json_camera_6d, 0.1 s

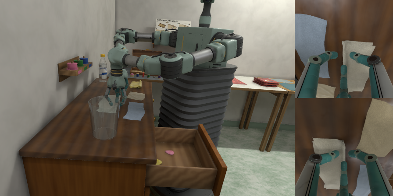R -173 -39 1130, -8 93 35, 88 23 -41, 28, tips 0 -22 147, 19 11 146, -19 11 147. L -165 24 959, -7 93 35, -84 13 -52, 37, tips 0 25 147, 22 -13 146, -24 -14 146. Base. Camera 565, 7 -93 -35
{"right": {"position": [-0.173, -0.039, 1.130], "rotation": [0.461, -0.281, 0.842, 0.884, 0.229, -0.408], "gripper": 0.028, "thumb": [0.000, -0.022, 0.147], "index": [0.019, 0.011, 0.146], "middle": [-0.019, 0.011, 0.147]}, "left": {"position": [-0.165, 0.024, 0.959], "rotation": [0.533, 0.333, -0.778, -0.843, 0.131, -0.522], "gripper": 0.037, "thumb": [0.000, 0.025, 0.147], "index": [0.022, -0.013, 0.146], "middle": [-0.024, -0.014, 0.146]}, "base": [0.000, 0.000, 0.000]}

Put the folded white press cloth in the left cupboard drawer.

{"right": {"position": [-0.174, -0.020, 1.138], "rotation": [0.461, -0.280, 0.842, 0.884, 0.229, -0.408], "gripper": 0.029, "thumb": [0.000, -0.023, 0.146], "index": [0.019, 0.011, 0.147], "middle": [-0.019, 0.011, 0.147]}, "left": {"position": [-0.165, 0.045, 0.965], "rotation": [0.534, 0.332, -0.778, -0.843, 0.131, -0.522], "gripper": 0.030, "thumb": [0.000, 0.023, 0.147], "index": [0.020, -0.012, 0.146], "middle": [-0.021, -0.012, 0.146]}, "base": [0.000, 0.000, 0.000]}
